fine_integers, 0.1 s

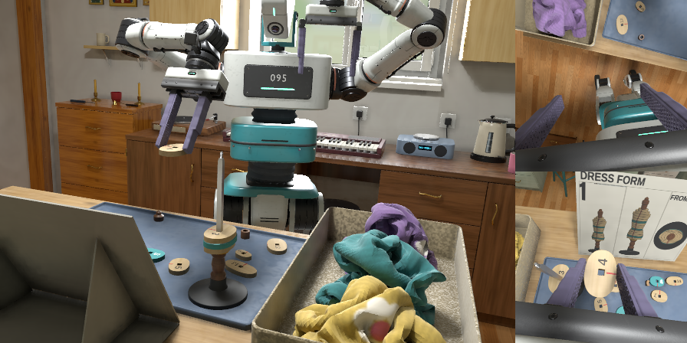R 651 -234 313, 52 -23 -82, -40 -91 0, 51. L 281 120 455, 0 0 -100, 0 -100 0, 128. Base. Camera 1606 -98 514, -97 3 -25, 2 100 4
65077,-23380,31346,28257,-5976,8881,5089,28064,12005,45458,31407,9,-16,12800,0,0,0

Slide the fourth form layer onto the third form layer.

66667,-19970,33836,28244,-5888,8939,4269,28050,12000,45452,31406,2,-14,12800,-16,0,-1
